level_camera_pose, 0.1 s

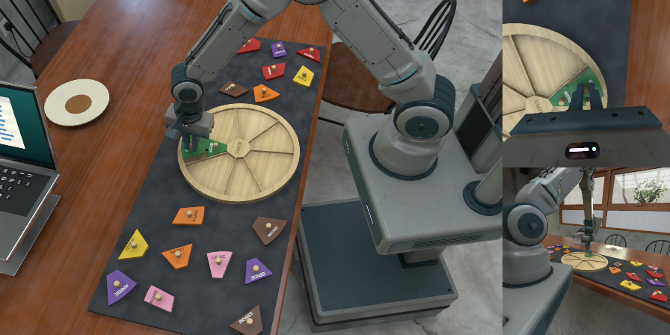R -166 869 672, -9 100 -1, -96 -8 26, 11. Base. Camera 1661, -1 82 57, 100 1 0
R459717418491600499404492526011 B500500500

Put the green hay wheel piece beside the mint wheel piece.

R459720418489599499404489527000
